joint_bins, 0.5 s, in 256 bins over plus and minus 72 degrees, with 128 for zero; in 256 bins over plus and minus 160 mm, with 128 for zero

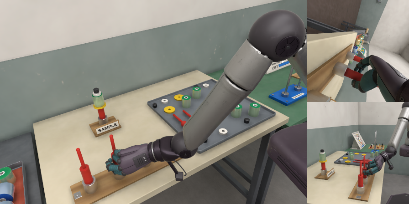R joints -86 52 -9 99 7 -42 -72, 230 641 88, 76 53 -38, -57 82 0, 26, tips 15 25 124, 24 66 126, 6 66 126, -10 43 56, -22 41 51. Torso joints 630. Base. Camera -308 597 628, 83 -14 -53, -21 -97 -7

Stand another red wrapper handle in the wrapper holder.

120 114 126 137 145 142 122 108 128 124 128 128 134 128 128 134 128 128 126 134 128 127 132 128 128 128 128
